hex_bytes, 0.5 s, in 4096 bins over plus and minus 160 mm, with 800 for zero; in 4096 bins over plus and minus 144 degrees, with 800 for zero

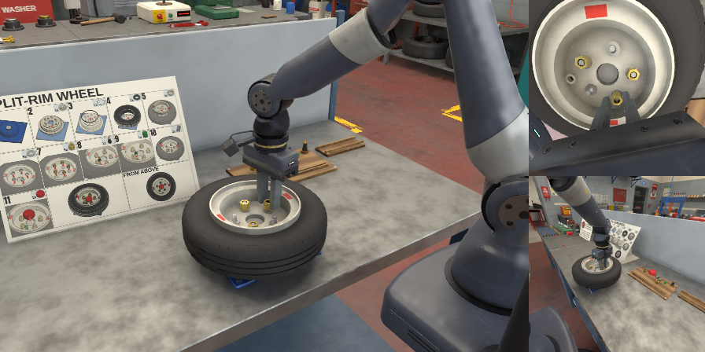R 17 484 781, 0 100 0, -70 0 72, 23. Base. Camera 573, 1 48 88, 100 -2 0

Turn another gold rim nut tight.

8067F98017FD7FC48AE59800800800
